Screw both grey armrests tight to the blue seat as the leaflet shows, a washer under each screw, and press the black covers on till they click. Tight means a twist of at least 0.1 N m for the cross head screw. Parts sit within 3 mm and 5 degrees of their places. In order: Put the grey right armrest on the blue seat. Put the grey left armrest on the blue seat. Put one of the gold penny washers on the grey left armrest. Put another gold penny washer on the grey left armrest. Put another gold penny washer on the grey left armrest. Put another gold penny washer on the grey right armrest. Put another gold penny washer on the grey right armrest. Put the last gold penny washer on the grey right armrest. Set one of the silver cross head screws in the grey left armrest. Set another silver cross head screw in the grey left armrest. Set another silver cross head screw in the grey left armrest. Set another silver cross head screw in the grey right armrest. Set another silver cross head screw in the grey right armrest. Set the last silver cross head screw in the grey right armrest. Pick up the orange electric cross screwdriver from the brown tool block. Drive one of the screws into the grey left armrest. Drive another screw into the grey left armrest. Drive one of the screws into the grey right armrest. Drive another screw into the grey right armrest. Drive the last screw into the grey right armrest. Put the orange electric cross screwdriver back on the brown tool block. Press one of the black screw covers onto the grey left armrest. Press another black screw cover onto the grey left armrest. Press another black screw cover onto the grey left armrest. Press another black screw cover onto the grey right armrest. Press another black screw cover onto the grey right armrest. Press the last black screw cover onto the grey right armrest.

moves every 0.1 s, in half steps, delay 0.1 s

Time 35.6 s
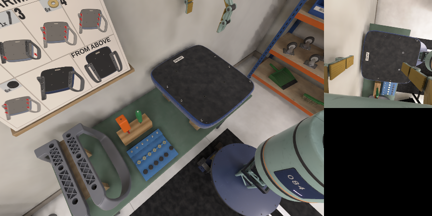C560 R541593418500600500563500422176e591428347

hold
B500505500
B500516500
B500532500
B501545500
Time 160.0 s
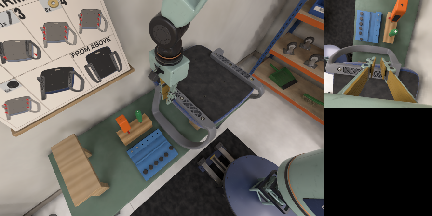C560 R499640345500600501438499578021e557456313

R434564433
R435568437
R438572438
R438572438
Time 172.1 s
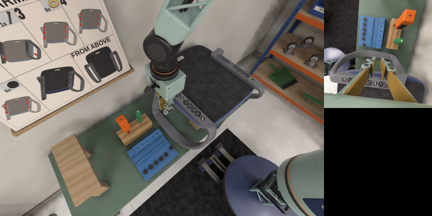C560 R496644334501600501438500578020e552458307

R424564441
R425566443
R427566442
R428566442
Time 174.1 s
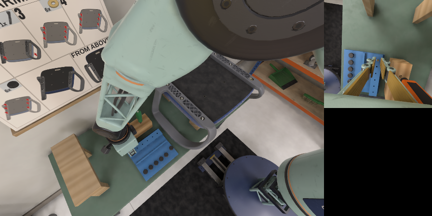C560 R454689300499600500438500578020e514503286

R500514500
R500508500
R502506499
hold
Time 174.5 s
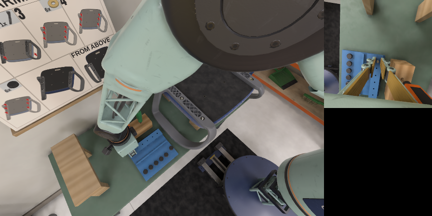C560 R454692300499600500438500578020e513506286

hold
hold
R500500500500500500480
hold
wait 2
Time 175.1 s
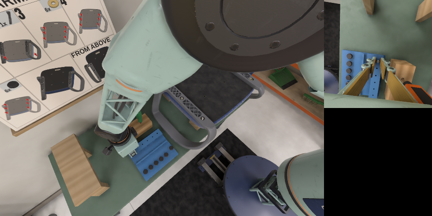C560 R454693300499600500438500578019e513506286

hold
hold
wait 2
R500494500
R500486500
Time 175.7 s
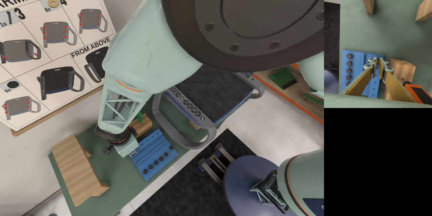C560 R454693300499600500438500578009e513506286

R500478500
R500474500
R501462502
R506448504
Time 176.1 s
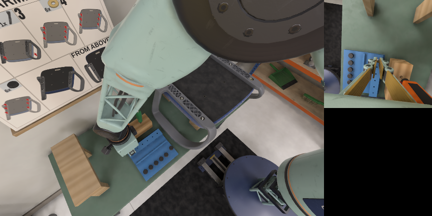C560 R454689300499600500438499578009e514503286

R523432510
R542428520
R562426532
R575432540
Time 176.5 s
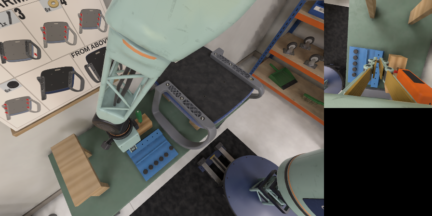C560 R459675303498600500437498578009e521490287

R581436544
R581438544
R580438542
R580436542
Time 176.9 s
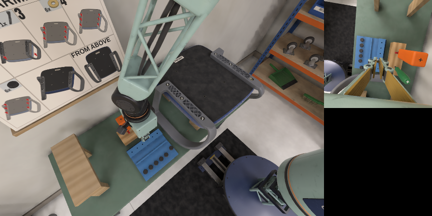C560 R475661311497600500438498578009e533474293

R580436540
R580438542
R580438542
R583438543
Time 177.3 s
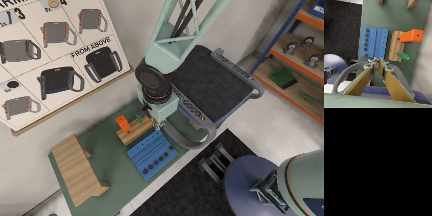C560 R492648320497600500438498578009e546460298

R585442544
R585450544
R589462547
R594472550
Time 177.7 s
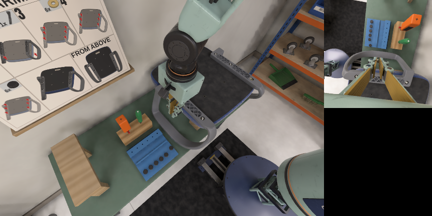C560 R510635329497600500438498578009e562447303

R599484552
R599494552
R598500555
R599502552
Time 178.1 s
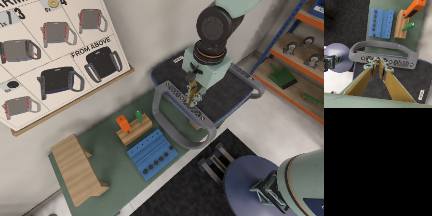C560 R530631340497600499437499578009e575441311

R601502551
R598504550
R599504552
R598504550
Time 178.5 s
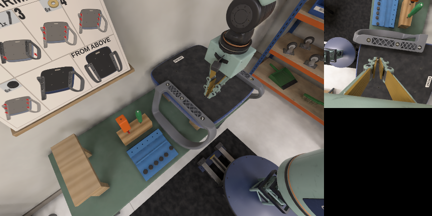C560 R551632351497600499438499578009e586438320

R599504552
R599504552
R600502554
R601502551
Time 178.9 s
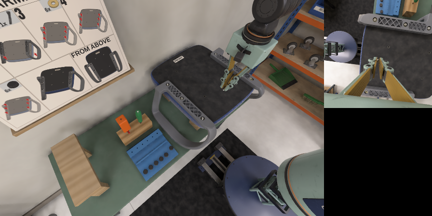C560 R572632362497600499438499578009e599437330

R601504551
R599506552
R597506553
R596504551
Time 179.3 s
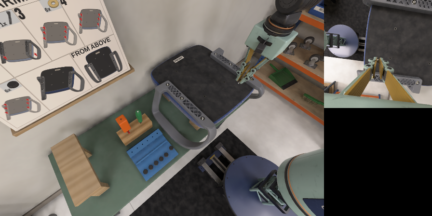C560 R593633372497600499438499578009e613437339

R586506546
R571512539
R546526525
R524534512
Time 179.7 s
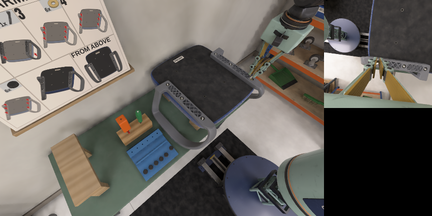C560 R610634382497600499438499578009e626438346

R508524505
R503510501
hold
hold
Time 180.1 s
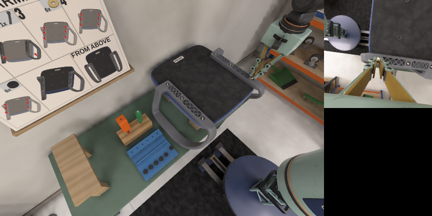C560 R613638383499600500438500578009e626441350

hold
R501502502
R501506502
R500510500
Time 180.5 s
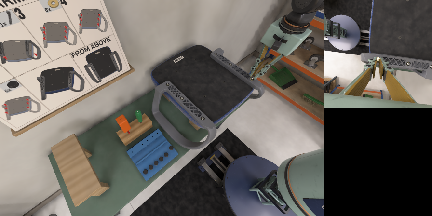C560 R614639383499600500438500578009e625441351

R499512498
R499510498
R500510500
R502510499
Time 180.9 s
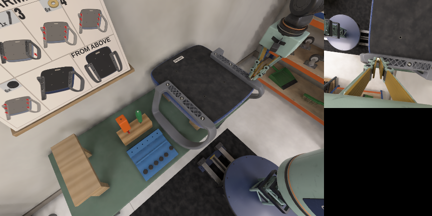C560 R613641383499600500438499578009e625443352

R501512497
R501510497
R499510498
R500496500
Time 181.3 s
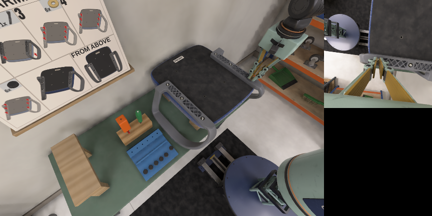C560 R613643383499600500438499578009e624445354

hold
hold
hold
hold
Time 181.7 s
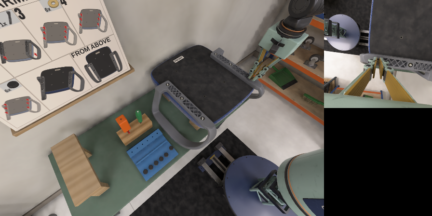C560 R613643383499600500438500578009e624444354

hold
R500488500
R500476500
R500478500
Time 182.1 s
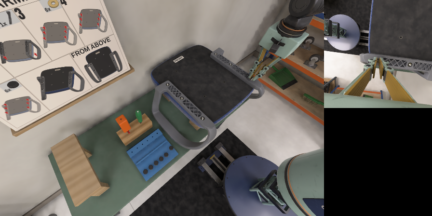C560 R613641383499600500438499578009e624444353

R500492500
hold
R500498500
hold
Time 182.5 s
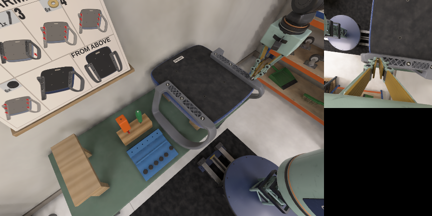C560 R613639383499600500438500578009e625442351

hold
hold
R498504501
R499506503
R501508502
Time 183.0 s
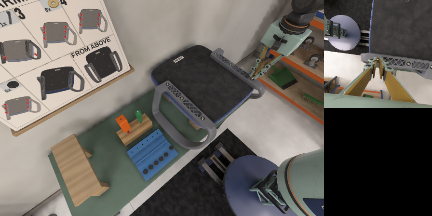C560 R613639383499600500438500578009e625442351

R500506500
R500508500
R499508498
R501510497
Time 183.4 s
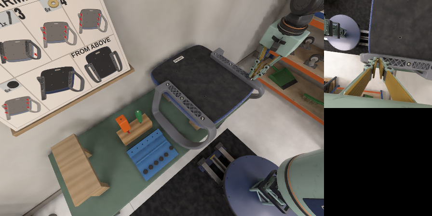C560 R613641384499600500438500578009e625443352

R501510497
R502510499
R501508502
R501506502
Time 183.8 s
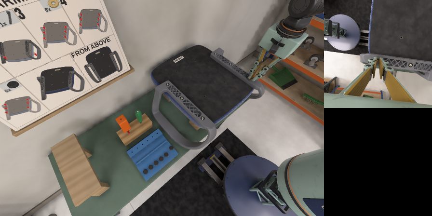C560 R614643383499600500438500578009e624444354

R500506500500500500515
R500504500500500500510
hold
R500500500
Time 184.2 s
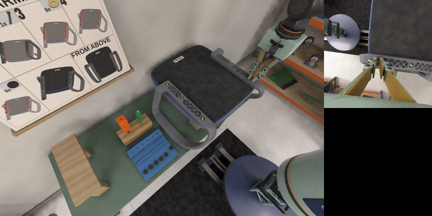C560 R614644383499600500438500578015e624445355

hold
hold
hold
hold
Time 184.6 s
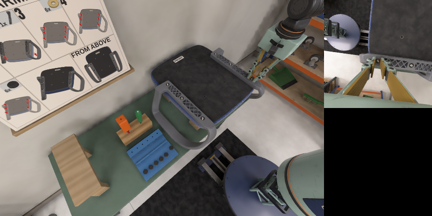C560 R614644383499600500438500578020e624445355

hold
R500498500
R495482498
R488468496500498500538
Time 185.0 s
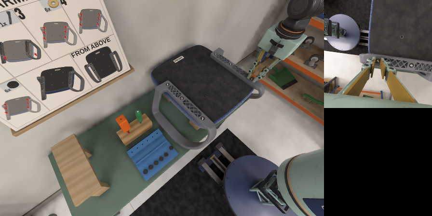C560 R614644383499600500438500578020e624445355

R472470489500492500500
R456484485500484500500
R427492477502476499500
R405494470502472499500
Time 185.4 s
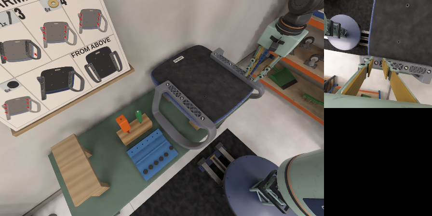C560 R608638381499600500433499574043e621441349

R394496468502470499500
R396498469501470502500
R397498466501468502500
R397498465501468504500
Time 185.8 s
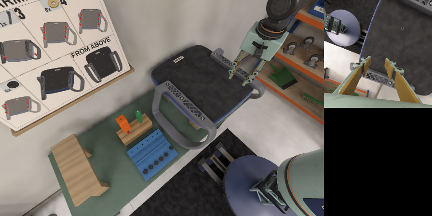C560 R587637375501600502419500558058e606441341

R395496465500468504500
R395496465500470504500
R395498467500470504500
R397498465500468504500
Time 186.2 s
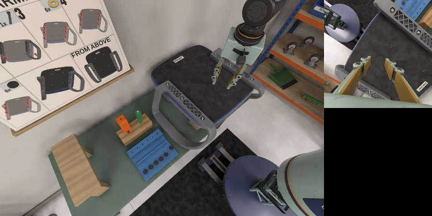C560 R565636368500600503407499538058e592442332

R397496466500468504500
R397496465501468502500
R395498465501468504500
R395498467500470504500
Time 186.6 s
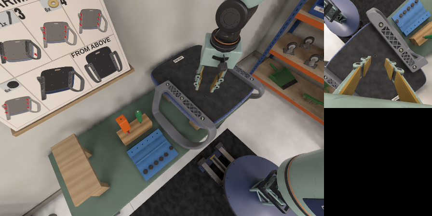C560 R543636361500600505401499515058e580444323

R397498466500470504500
R397498465500468504500
R395498465501468504500
R395496467501468504500
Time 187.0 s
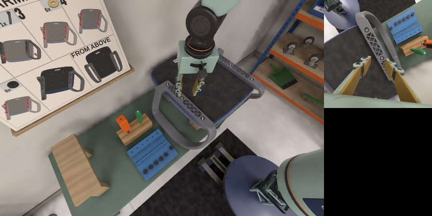C560 R521635353499600505400499492058e569447316

R393496466501468504500
R395498465500468504500
R395498467500470504500
R396496469501470504500
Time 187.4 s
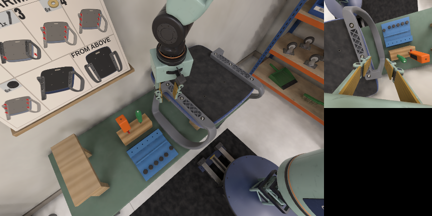C560 R499634346498600506405500469058e558452308

R395498467501468504500
R397500466501468504500
R409500468501470504500
R416500470501472504500
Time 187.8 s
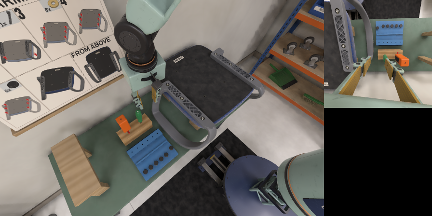C560 R477633339497600507414501448058e549459302

R414504466500484504500
R410512460
R418520459
R434526463
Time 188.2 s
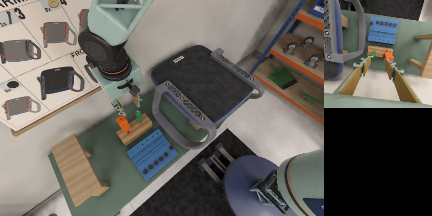C560 R458634331496600506422501438058e540466296

R459534477
R481540488
R497528497
hold
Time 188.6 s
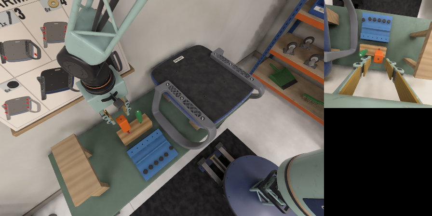C560 R448641325496600507422501438058e532475293

R501498502
hold
hold
hold
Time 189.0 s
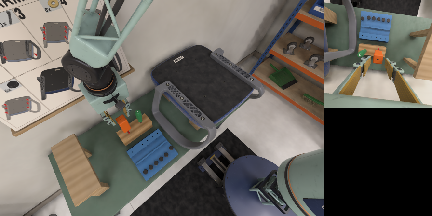C560 R448642325494600506422500438058e532475294

R501520502
R501542502
R501560502
R500564500
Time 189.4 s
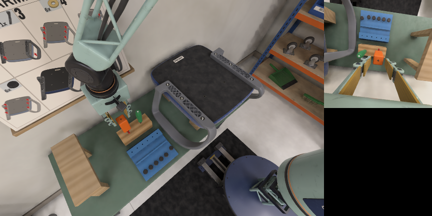C560 R448646325494600506422499438058e531477294

R503566501
R502564499
R502550499501498502500
R500538500
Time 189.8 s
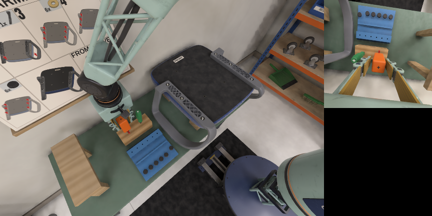C560 R448660326495600506421500438058e526486296

R500522500
hold
hold
R500498500500500500463
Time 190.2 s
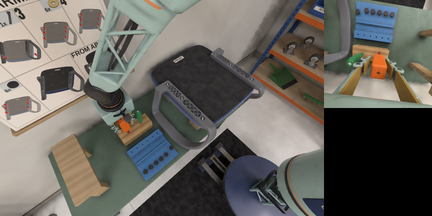C560 R448665325494600506422499437058e524490297

hold
hold
hold
hold
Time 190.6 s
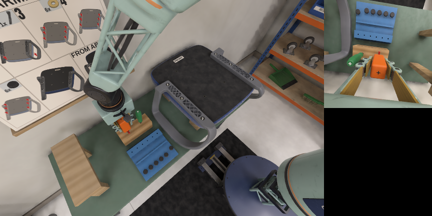C560 R448665325494600506422499437042e524489297

hold
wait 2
R500480500
R500458500
R500438500
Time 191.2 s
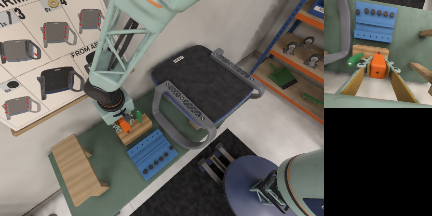C560 R448664325494600506422499437041e524489297

R502432499
R503430501
R500426500
R500430500
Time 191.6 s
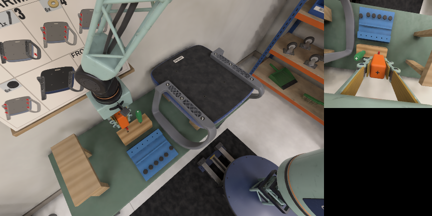C560 R449651325494600506422499437041e529479295

R503426497
R507412495
R509402496
R510396498
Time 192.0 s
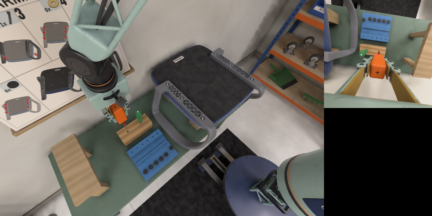C560 R449635325494600506422499437041e536469293

R513394499
R522398507
R533406519
R552428540
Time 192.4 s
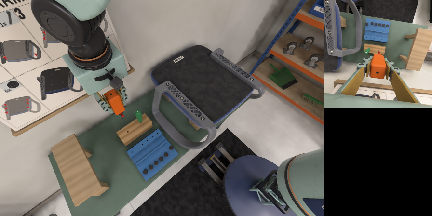C560 R452613325494600507422499437041e546456290

R564452557
R569478570
R573492575
R575498578
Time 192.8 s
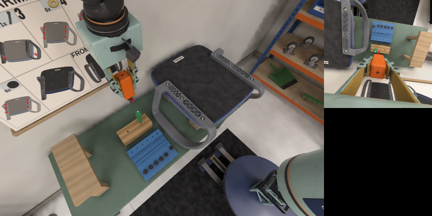C560 R465602336493600506422498437041e558447294

R576498580
R572498577
R572500575
R572502577
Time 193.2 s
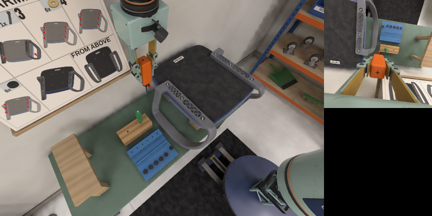C560 R480602353493600505422498437041e567443304

R572504575
R567512569
R561522558
R544526541
